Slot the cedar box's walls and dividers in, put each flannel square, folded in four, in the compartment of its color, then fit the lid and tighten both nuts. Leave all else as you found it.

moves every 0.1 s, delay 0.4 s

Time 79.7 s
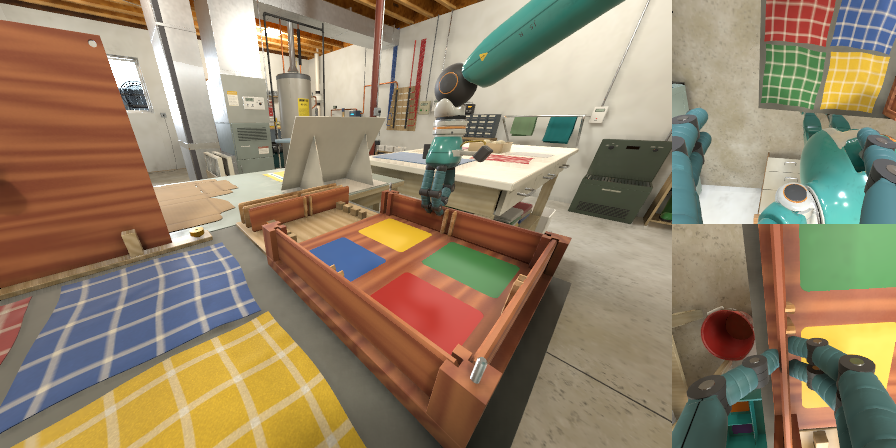C525 R555545367501600491424495436002t500490644i512509646m488509646e594448321 L408433220500600500574500567126t500575645i512426647m488426647e427405155 E458525

hold
Rt500514494i500488495m500488495
Rt500503499i500497499m500497499
Rt500499500i500501500m500501500
Rt500498500i500502500m500502500
Rt500497500i500503500m500503500
Rt500495500i500507500m500506500
Rt500493500i500508500m500507500
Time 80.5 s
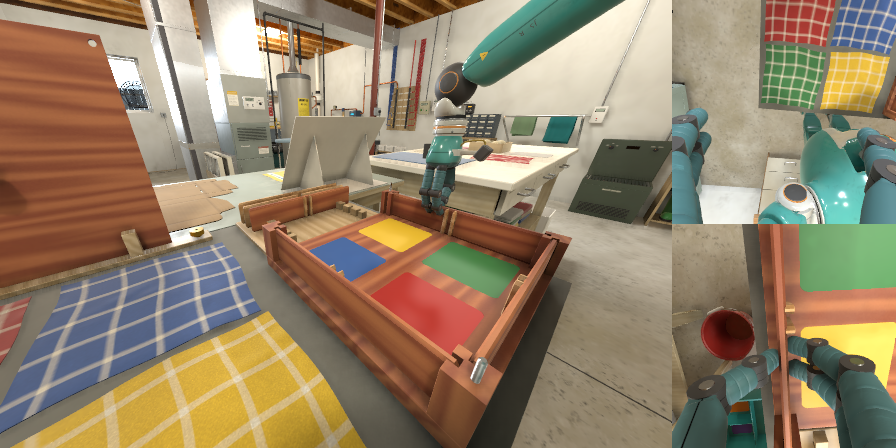C525 R555544366501600491424495436005t500488645i512510647m488510646e594448321 L408433220500600500574500567126t500575645i512426647m488426647e427405155 E458525

Rt500495500i500506500m500506500
hold
hold
hold
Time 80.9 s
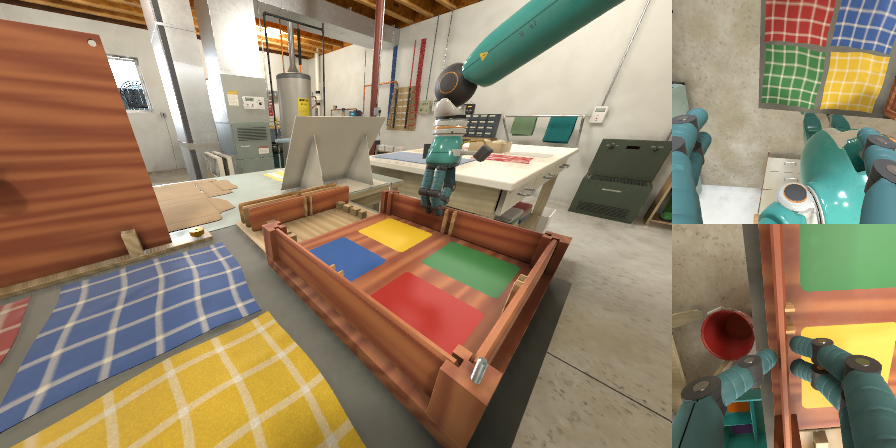C525 R555545366501600491424495436016t500483645i512516647m488515646e594448321 L408433220500600500574500567126t500575645i512426647m488426647e427405155 E458525

hold
R500499500
R500495500
R500489500
R500483500
R500480500
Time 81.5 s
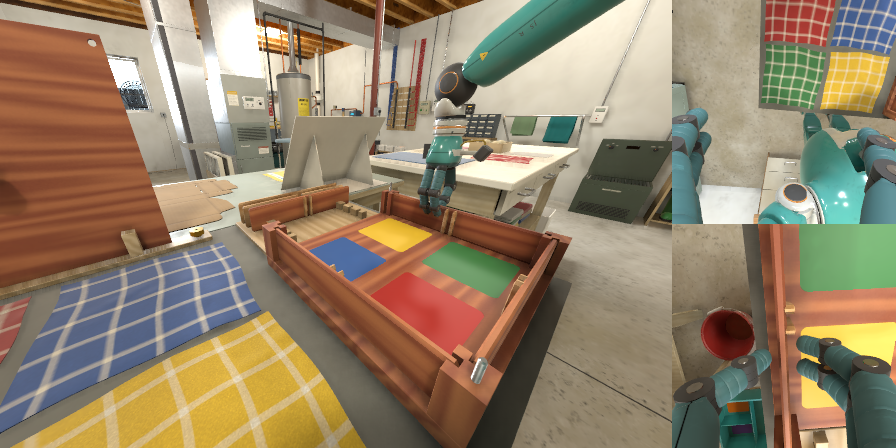C525 R555545366501600491424495436022t500480645i512519647m488519646e594448320 L408433220500600500574500567126t500575645i512426647m488426647e427405155 E458525

R500480500
R500483500
R500491500
hold
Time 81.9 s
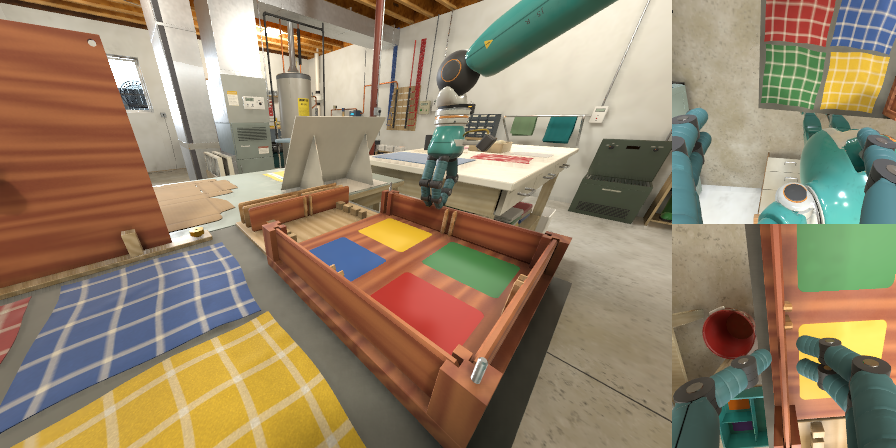C525 R555538366501600491424495436022t500480645i512519647m488519646e596447319 L408433220500600500574500567126t500575645i512426647m488426647e427405155 E458525

hold
B500500502
B500501509
B500501521
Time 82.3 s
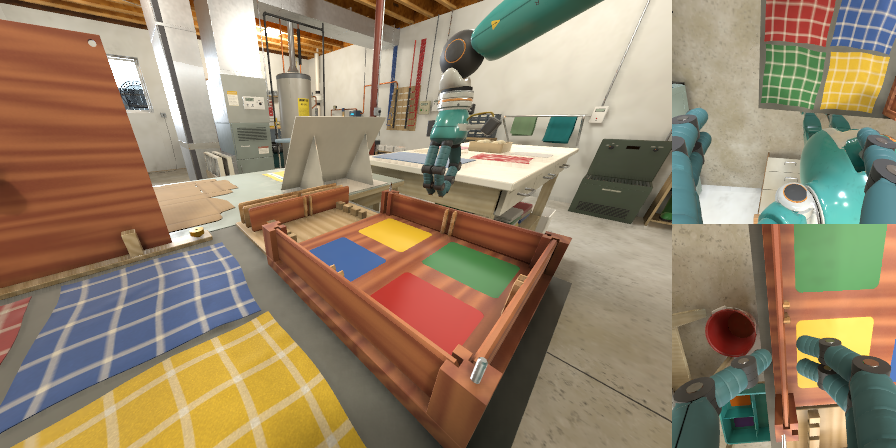C525 R555533366501600491424495436022t500480645i512519647m488519646e598446317 L408433220500600500574500567126t500575645i512426647m488426647e427405155 E458525

B501502535
B501503547
B501504558
B502505565
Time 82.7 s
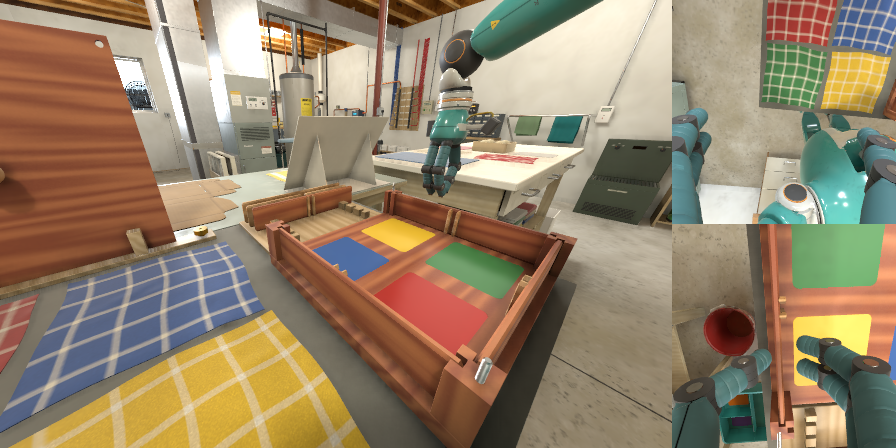C525 R551528368501600491425495435022t500480645i512519647m488519646e595441320 L406428220500600500574500568126t500575645i512426647m488426647e426400155 E458525

R500499499 B502505571
B501505573
B501505574
B501504571
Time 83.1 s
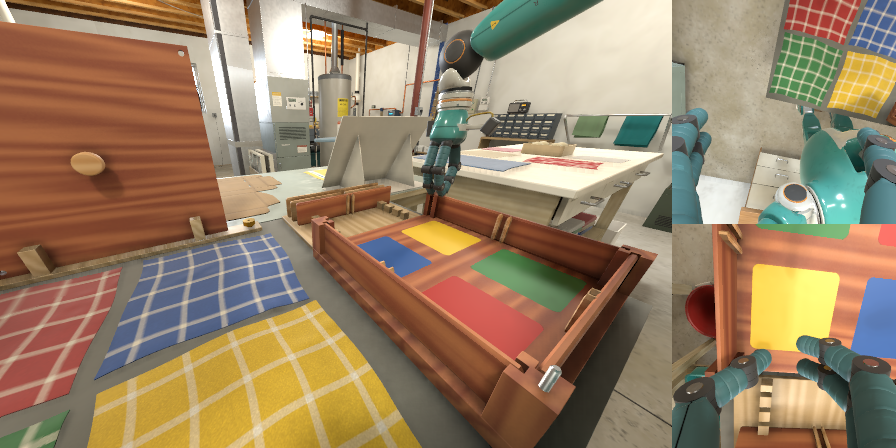C525 R547532369502600491427495432022t500480645i512519647m488519646e592445323 L407432216500600500571500570126t500575645i512426647m488426647e430404152 E458525

B501504565
B501504559
B501503549
B501502537
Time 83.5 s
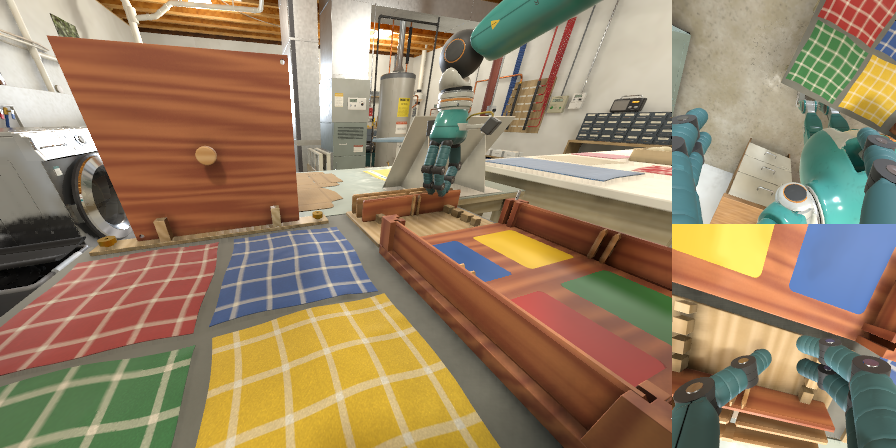C525 R548534368502600491427495432022t500480645i512519647m488519646e594447322 L409434215501600500571500571126t500575645i512426647m488426647e432406150 E458525

B501502524
B500501511
hold
hold
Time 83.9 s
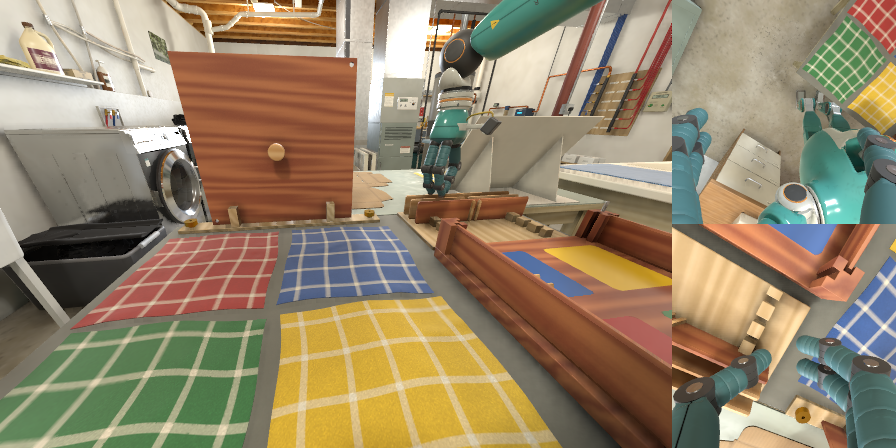C525 R553531367502600491425495434022t500480645i512519647m488519646e597444319 L409431218501600500573500568126t500575645i512426647m488426647e430403153 E458525

hold
hold
hold
hold
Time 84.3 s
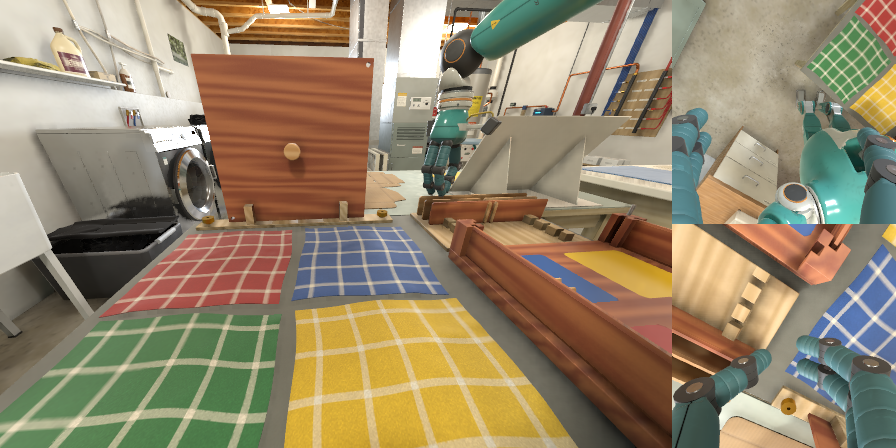C525 R559534367501600491423495436022t500480645i512519647m488519646e601447318 L411434222500600500575500566126t500575645i512426647m488426647e430405156 E458525

hold
E497500
E489500
E483500
E484500
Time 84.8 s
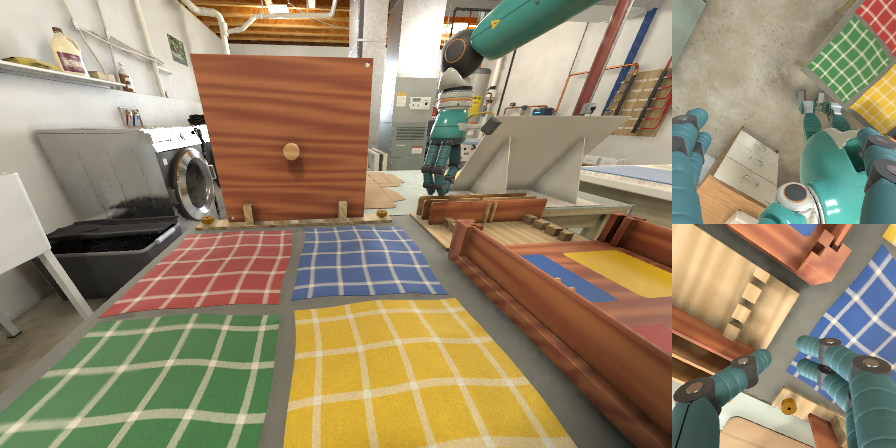C525 R558534367501600491423495436022t500480645i512519647m488519646e601447318 L411434222500600500575500567126t500575645i512426647m488426647e430405156 E458525

hold
hold
hold
hold
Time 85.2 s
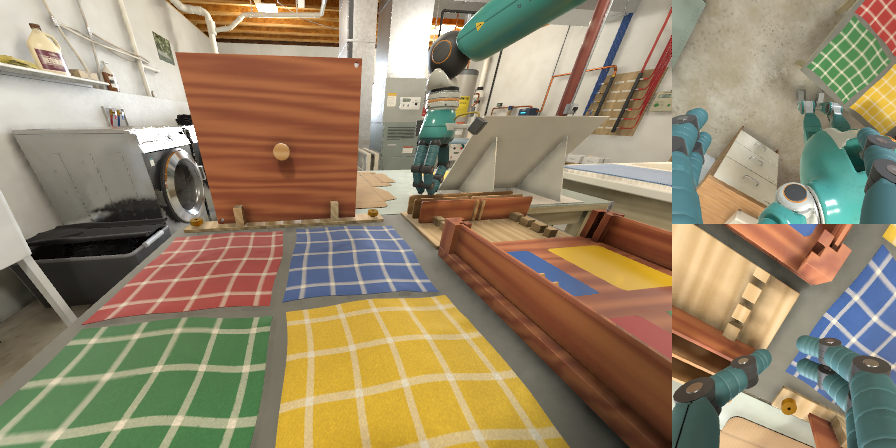C525 R553534369501600491426495433022t500480645i512519647m488519646e598447322 L411434219500600500572500569126t500575645i512426647m488426647e432405154 E455525

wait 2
R505500503500496500500t500502500i500496500m500498500
R510500506501491501500t500504500i500495500m500496500
R515499508502486501500
R520498510502482501500t500505498i500496498m500496499
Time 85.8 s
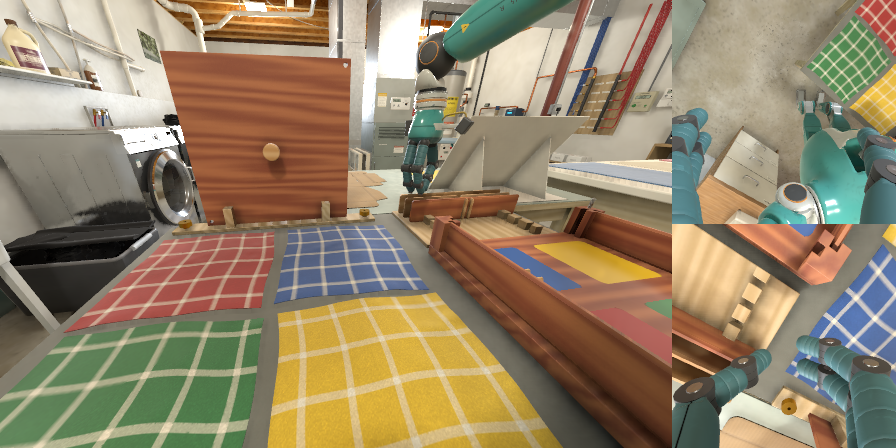C525 R548534371502600491428495431022t500480645i512519647m488519646e594447325 L411434215500600500570500572126t500575645i512426647m488426647e435405151 E454525

R522498511502481501500t500501500i500499500m500499500
R522498510502481501500t500505499i500495499m500496499
R523498511502482501500t500510496i500491497m500492497
R523498511502482501500t500498501i500501501m500501501
